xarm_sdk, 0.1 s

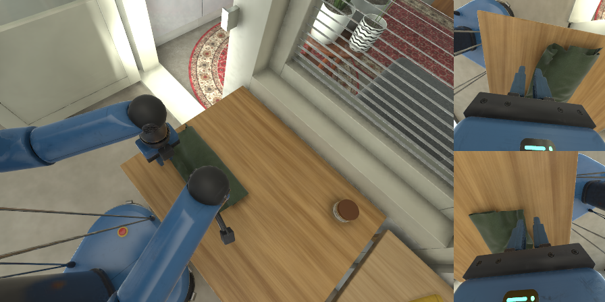R 376 -110 54, 0 0 -100, -100 0 0, 20. L 375 88 55, 0 0 -100, 100 0 0, 20. Base. Camera 293 -200 679, 35 27 -90, 76 -65 9
right.set_servo_cartesian([375.7, -110.4, 54.4, 179.8, 0.0, -90.1])
right.set_gripper_position(178)
left.set_servo_cartesian([375.2, 87.7, 55.4, -180.0, -0.3, 89.9])
left.set_gripper_position(180)
base.move(0.0, 0.0, 0.0)

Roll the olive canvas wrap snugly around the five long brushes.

right.set_servo_cartesian([384.1, -118.1, 57.1, 179.9, 3.7, -90.1])
right.set_gripper_position(305)
left.set_servo_cartesian([384.7, 98.0, 58.2, -179.9, 3.4, 89.9])
left.set_gripper_position(306)
